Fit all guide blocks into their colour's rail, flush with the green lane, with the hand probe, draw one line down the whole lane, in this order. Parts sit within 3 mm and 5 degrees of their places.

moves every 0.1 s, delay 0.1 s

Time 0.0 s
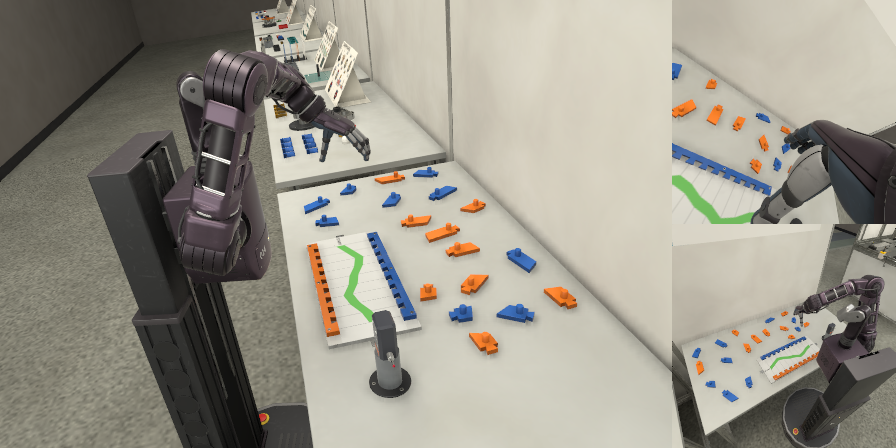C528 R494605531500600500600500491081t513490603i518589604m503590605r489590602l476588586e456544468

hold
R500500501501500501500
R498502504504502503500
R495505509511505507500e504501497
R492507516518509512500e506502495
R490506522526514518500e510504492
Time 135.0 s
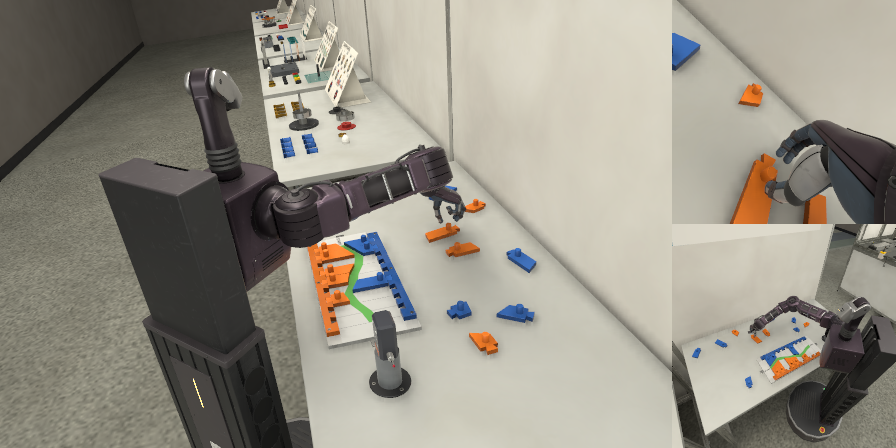C528 R560682583500600500599500515031t512518605i520561605m505561605r492534556l482533550e538613515

hold
R499505500t500505500i500495500m500495500
R499510500
R499512500t500505500i500495500m500495500
R499511500t500505500i500495500m500495500
R498507500t500504500i500495500m500495500
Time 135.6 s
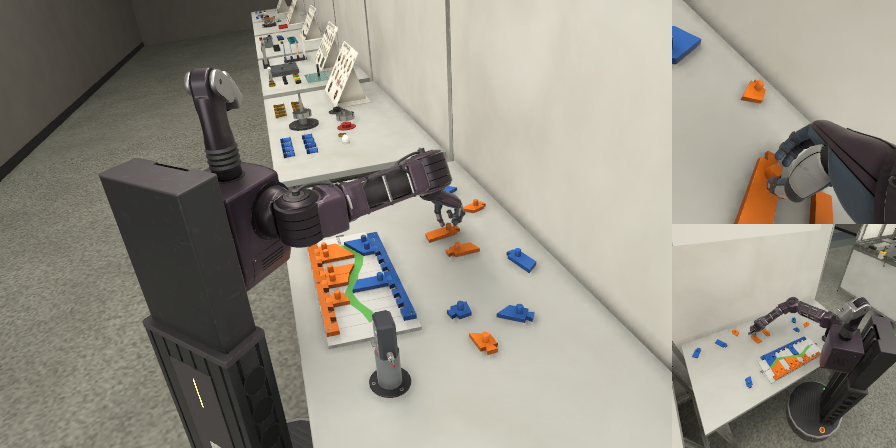C528 R560685583500600500599500515021t513522605i520556605m505556605r492534556l482533550e537615516

Rt500504500i500495500m500495500
Rt500505500i500495500m500495500
Rt500505500i500495500m500495500
Rt500503499i500498499m500499499
Rt501508497i499497498m500497498r500500499l500500499
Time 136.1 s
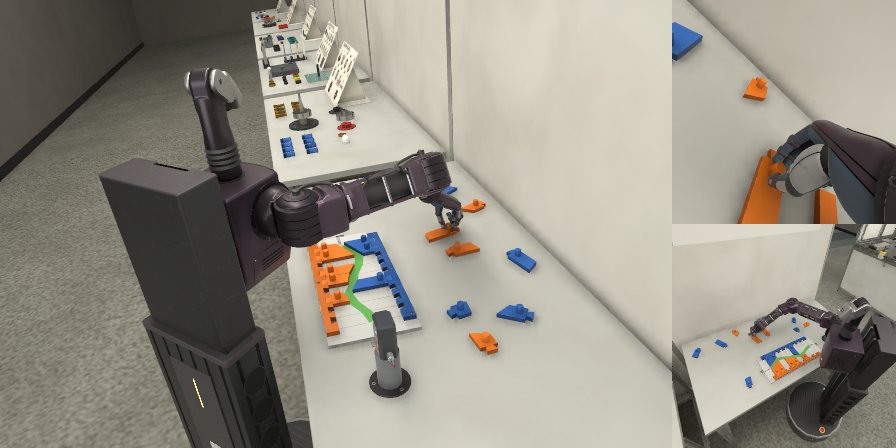C528 R560687583500600500599500515011t513527605i520550606m505550606r492534556l482533550e537616516

Rt501513495i499495498m500495497r500500497l500500498
Rt501514495i499494498m499494497
Ri499493498m499493497r500500498l501500498
R499497500r500500498l501500498
R499487500t501512496r500500498
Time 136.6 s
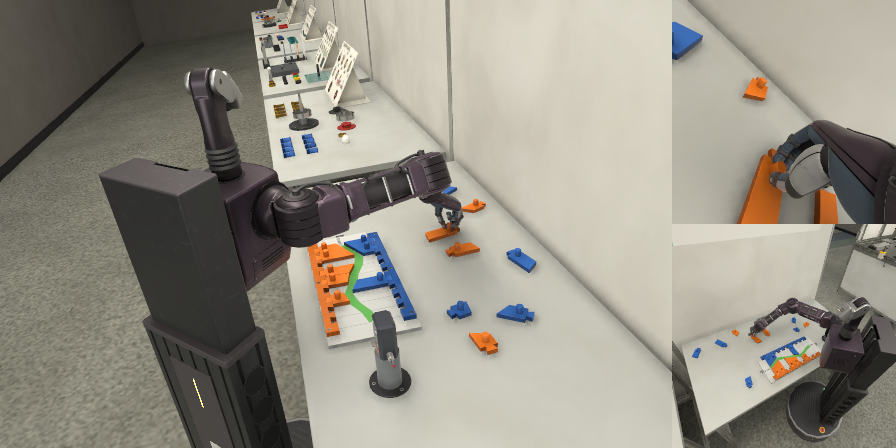C528 R560687583500600500599500515008t513529604i521549605m505549605r492534553l483533547e537616516

R499477500r500500498l500500498
R499471500e502482495
R499474499r500500498l500500498e501481496
R499483499e500486499
Re500495499
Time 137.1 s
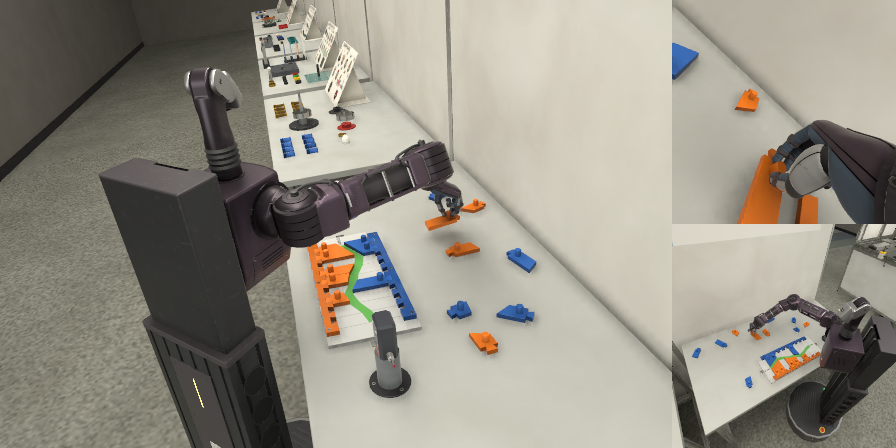C528 R560676583500600500599500515008t513528604i521549605m505549605r492534550l482533545e538610515

Rr500501498l500501499
hold
R499499500
Rl501499501
hold
hold
Rl501499501
hold
Rl501499501
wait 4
R494493498500495500500
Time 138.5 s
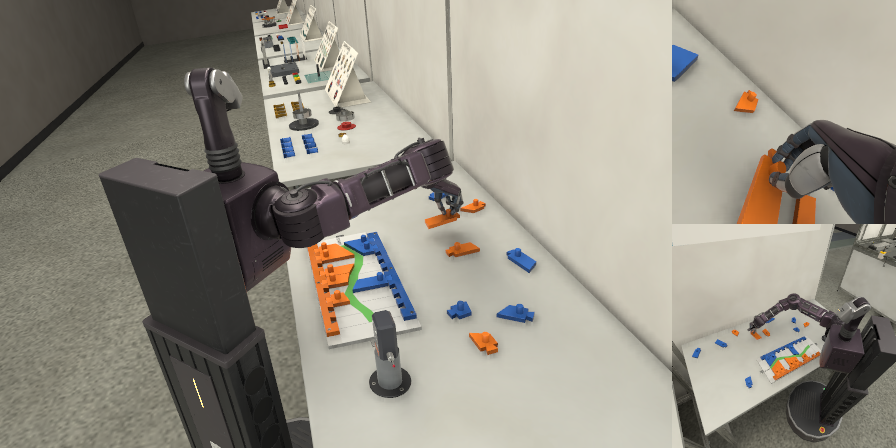C528 R560676583500600500599500515008t513528604i521549605m505549605r492535548l483532545e538609515

R488488496500490500500
R483489494501485500500
R479495493500482501500
R478499493500480500500e506493483
R478499493500480500500
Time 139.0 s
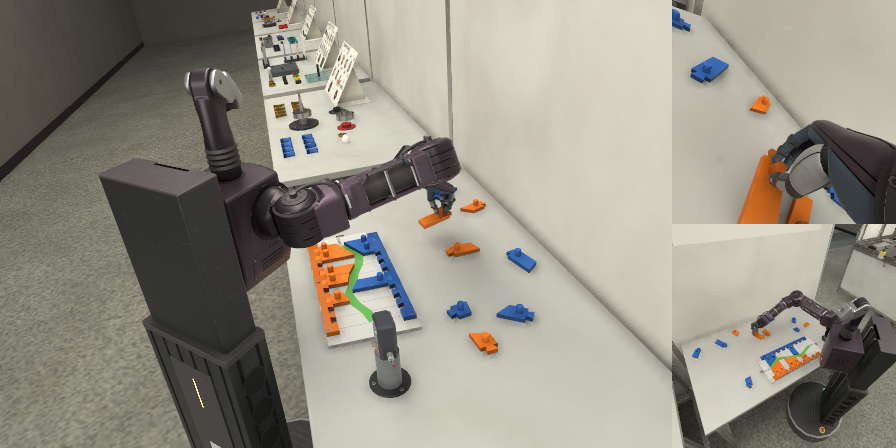C528 R555673581500600500594500533008t513528604i521549605m505549605r492535548l483532545e541606508

R478499493500480500500
R478499493500480501500
R478499493500480501500
R478499493500480500500
R479500493500480500500
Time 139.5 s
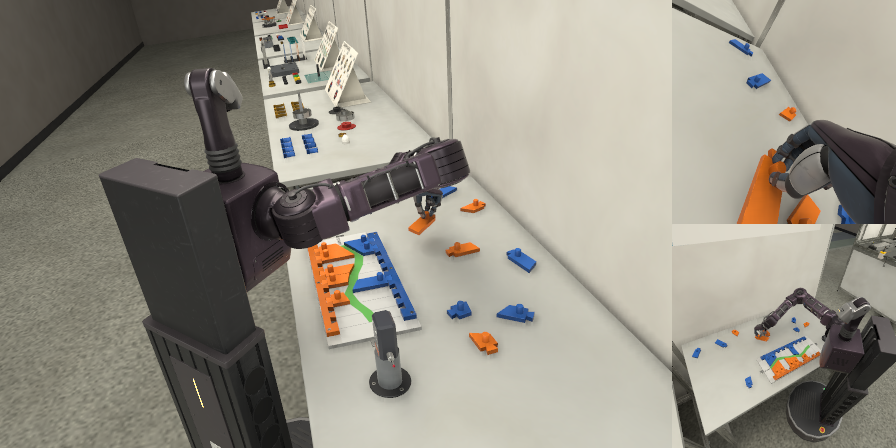C528 R543673577500600500574500567008t513528604i521549605m505549605r492535548l483532545e543604500

R478500493500480500500e503497487
R478499493500480501500e502495488
R478499493500480501500
R479499493500480500500
R478499493500480500500
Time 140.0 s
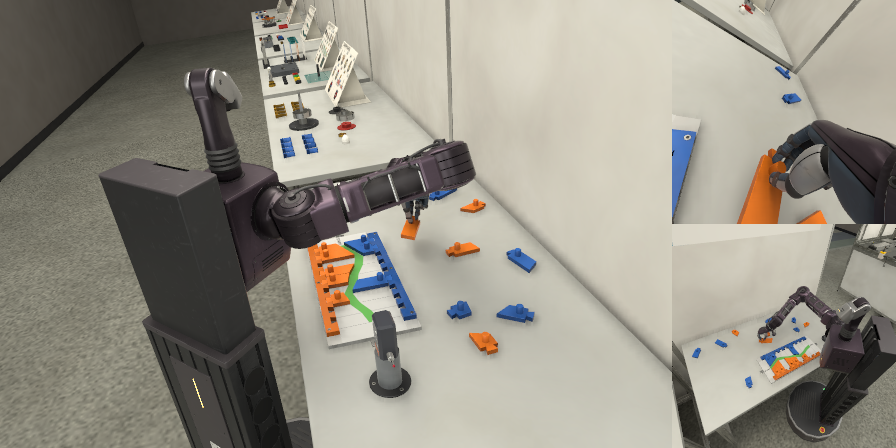C528 R533673573499600500547500588008t513528604i521549605m505549605r492535548l483532545e545603494

R478499493500480500500
R478499493499480500500
R478500493499480500500
R478500493500480501500
R478499492500480501500
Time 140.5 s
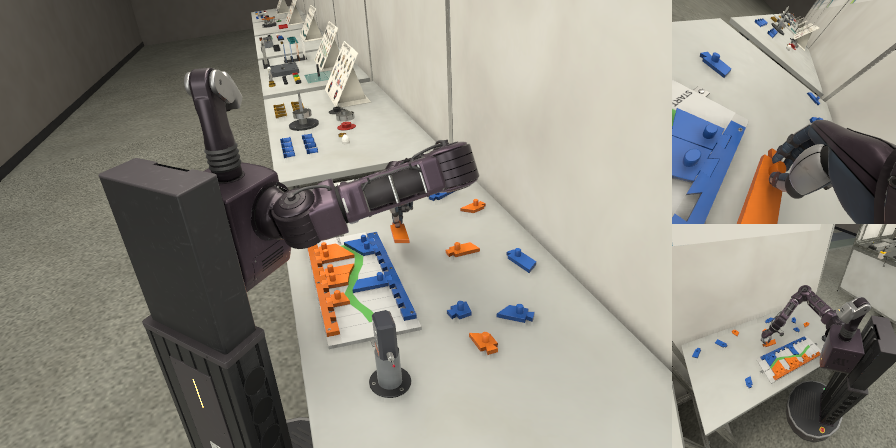C528 R522673569500600500513500599008t513528604i521549605m505549605r492535548l483532545e545602490

R478499492500480500500e501499494
R478499493500480500500e500500498
R478500494500480500500e500502500
R479500494500481500500e500502501
R478500493500480501500e500500501
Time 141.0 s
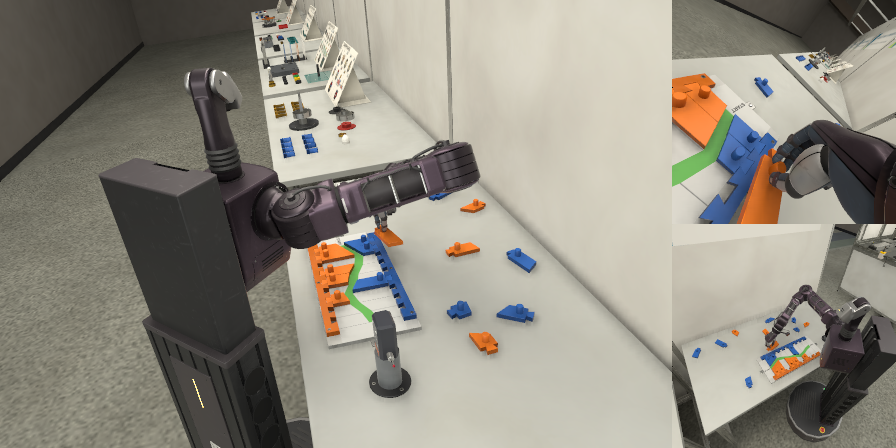C528 R512673565500600500478500598008t513528604i521549605m505549605r492535548l483532545e546602489

R478499493499480501500e499497504
R478499493499480500500e499500505
R478500493500480500500e500505503
R478500493500480500500e500506505
R478499493500480500500
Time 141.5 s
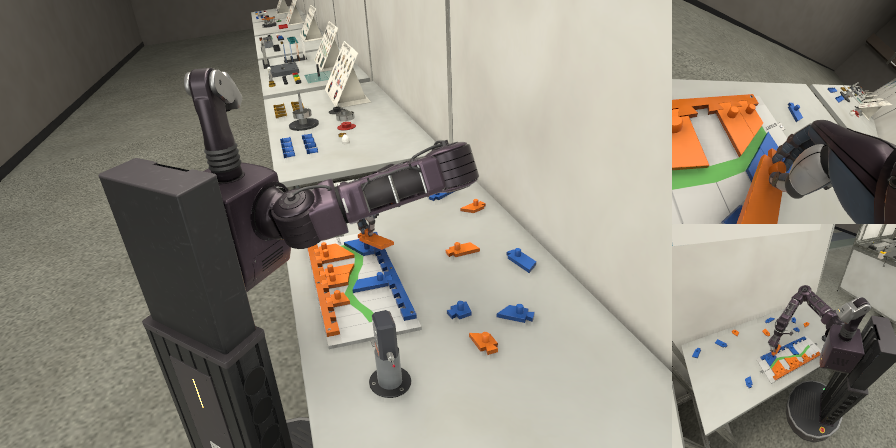C528 R502673562499600499449500586008t513528604i521549605m505549605r492535548l483532545e545602490

R478499493500480500500
R478500493500480500500
R478500493500479500500
R478500493500480500500
R478500493500480500500
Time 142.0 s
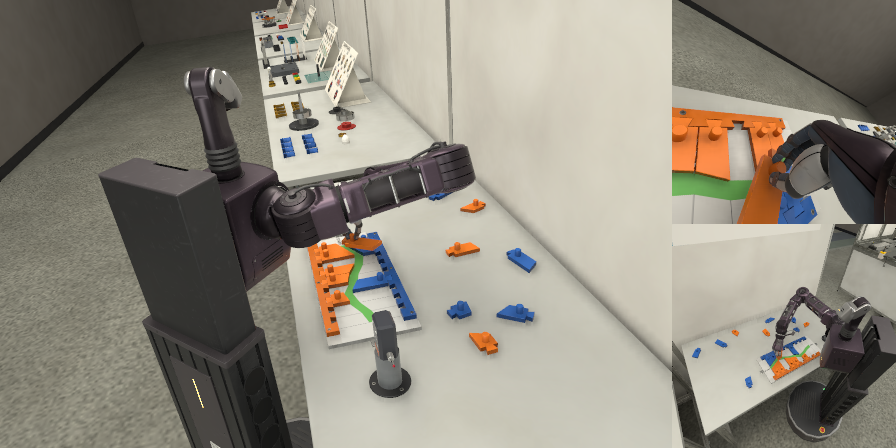C528 R492673558500600499422500563008t513528604i521549605m505549605r492535548l483532545e545604494

R478499493499480500500
R479499493499480500500
R478500493500480500500e495503517
R478500493500480500500
R478501493500481500500
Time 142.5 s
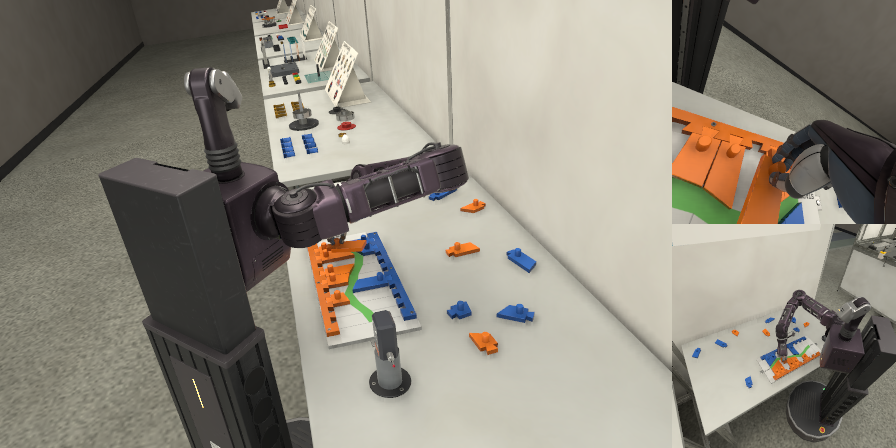C528 R481673554500600499405500532008t513528604i521549605m505549605r492535548l483532545e543607502

R480504494500482500500
R486513495500487500500
R492519497499493500500
R496515499
R498506500500499500500
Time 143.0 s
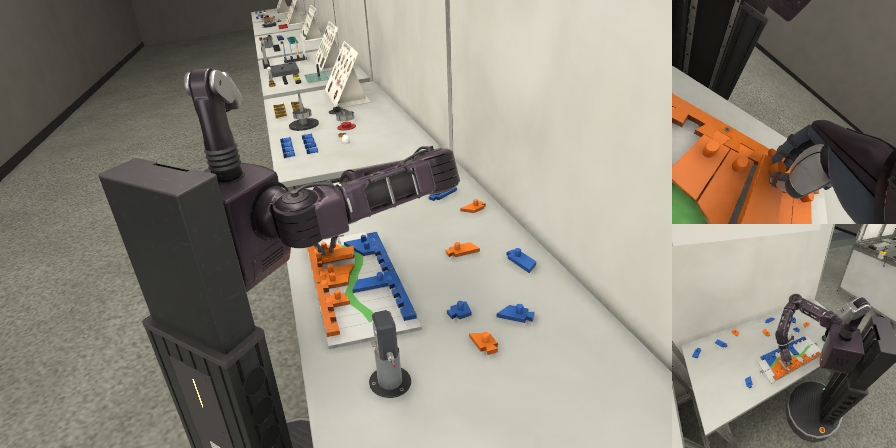C528 R473678552500600498400500506008t513528604i521549605m505549605r492535548l483532545e541612509

hold
hold
R500503500
R500506501
R499507501
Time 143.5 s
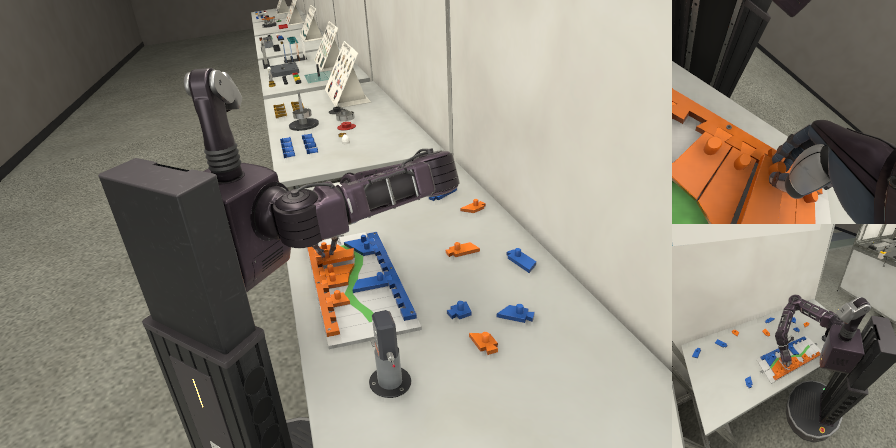C528 R473679552500600499400500505008t513528604i521549605m505549605r492535548l483532545e540613510

R499505500
R499505500e499500502
R499506500
R499507500
R499507500
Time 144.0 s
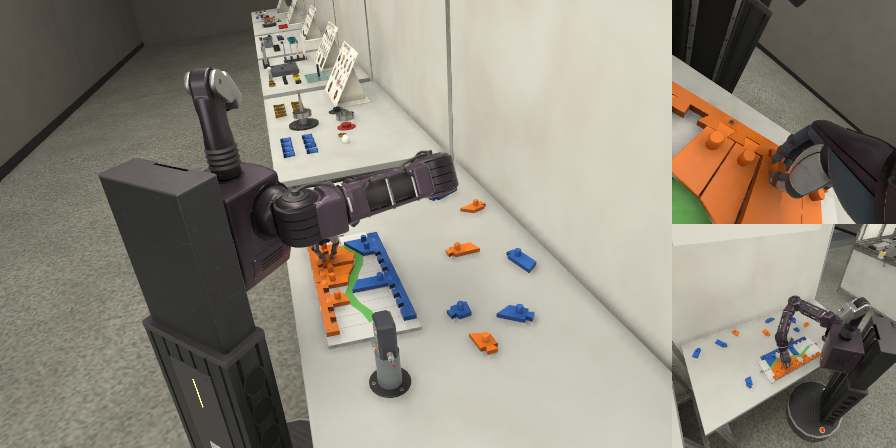C528 R473683552500600499400500505008t513528604i521549605m505549605r492535548l483532545e540615511

R499504500
hold
hold
Rt501509497i499495498m500495498l500500501
Rt500503499i500498499m500498499l500500501
Rt500499500i500501500m500501500l501500500
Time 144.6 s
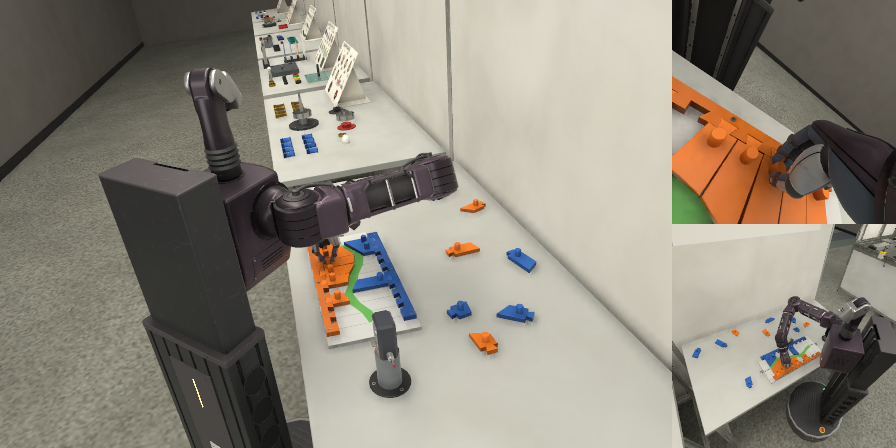C528 R473684552500600499400500505008t513528604i521549605m505549605r492535548l483532545e540616511

Rt500497500i500504500m500503500l500500499
Rt500496500i500505500m500505500
Rt500490500i499511500m500511500r500500503l500500502
Rt500493500i499508500m500509500r500499503
Rm500505500r499501504l500500502
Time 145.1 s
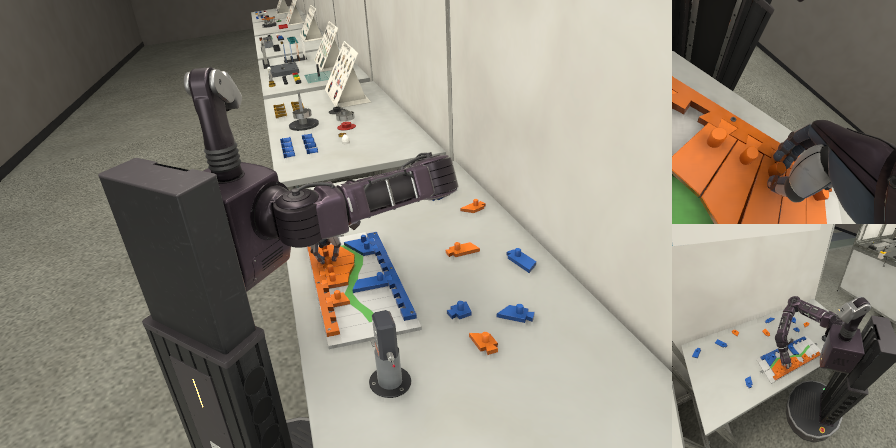C528 R473684552500600499400500505017t513524604i521554605m505554605r492534548l482532545e540616511

Rr500500504l500501503
hold
Rr500499503
Rm501500500
R500497500
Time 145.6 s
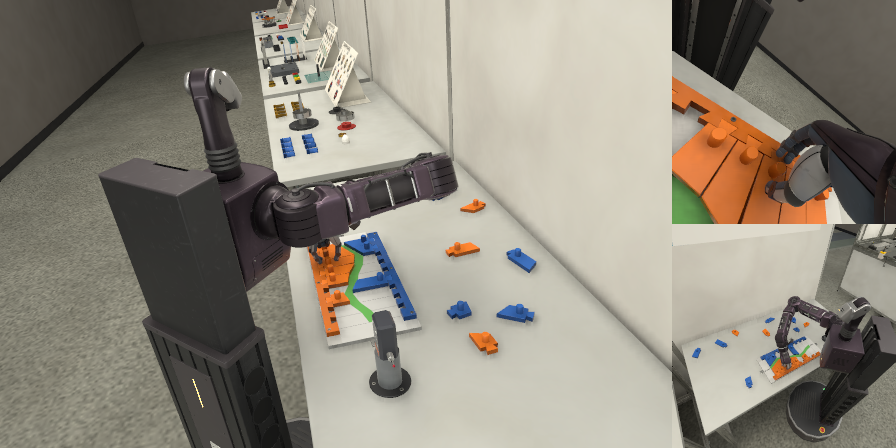C528 R473684552500600499400500505030t513518604i520560605m505561605r492534554l482533549e540616511

R504486499500502500500
R511474498500505500500
R529476497501511500500
R546486495500517500500e514489454
R555495493500520500500
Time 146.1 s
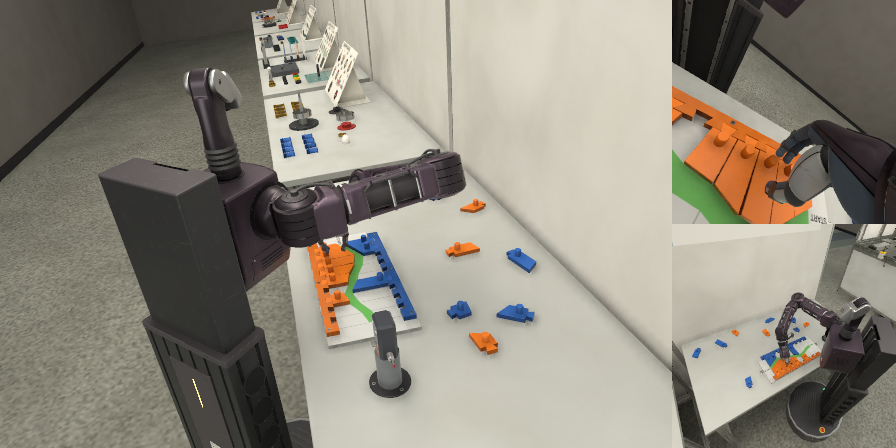C528 R479677551500600499401500513030t513518604i520561605m506561605r492534555l482533550e543612504

R557498493500521499500
R557500493500521499500
R557500493500521500500
R557500494500521500500
R556500494499520499500
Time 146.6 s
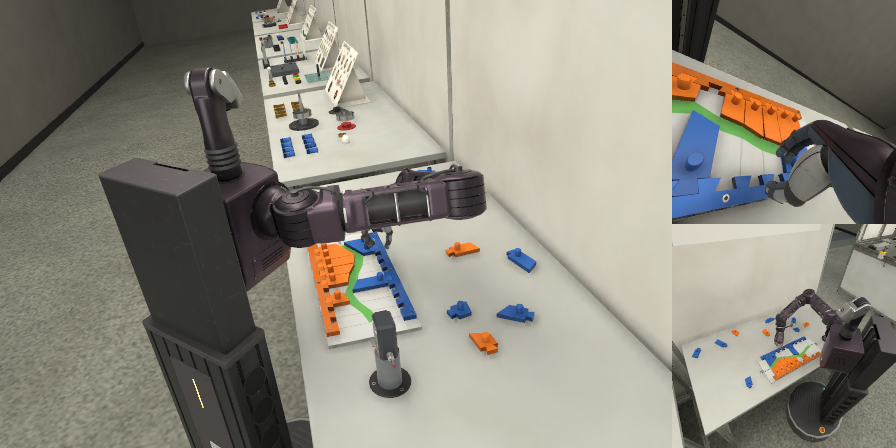C528 R508676548499600500412500547030t513518604i520561605m506561605r492534555l482533550e547612479

R557500494499521499500e497498475
R556500494500521499500e498499481
R556499493500521499500e498501484
R557499493500521499500e498502488
R556500493500520499500e499502492
